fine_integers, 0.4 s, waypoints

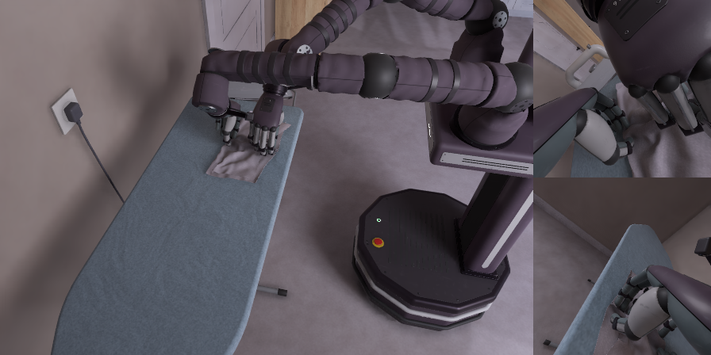R 619 287 894, 4 0 -100, 9 100 0, 13, tips 15 29 139, 21 57 140, 4 58 140, -13 55 136, -28 57 121. L 742 277 893, 9 -1 -100, 1 100 -1, 18, tips 15 -27 138, 21 -60 139, 4 -60 140, -13 -57 136, -28 -59 121. Camera 437 1115 1622, 16 -69 -71, -97 -22 -1
61872,28719,89360,1346,31000,-1,1344,1525,2934,13864,2068,5733,13971,424,5822,13976,-1278,5455,13612,-2755,5713,12077,74239,27672,89333,156,30552,-176,1769,1503,-2705,13823,2097,-5981,13920,402,-5968,13979,-1262,-5668,13570,-2788,-5898,12076

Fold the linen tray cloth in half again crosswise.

61893,28628,88823,1446,31026,23,0,1700,4541,13474,2069,4695,13735,425,5156,13899,-1277,5126,13612,-2755,5387,12077,74255,27808,88792,93,30564,54,0,1677,-4384,13427,2028,-4935,13674,402,-5278,13801,-1262,-5342,13570,-2788,-5598,12076
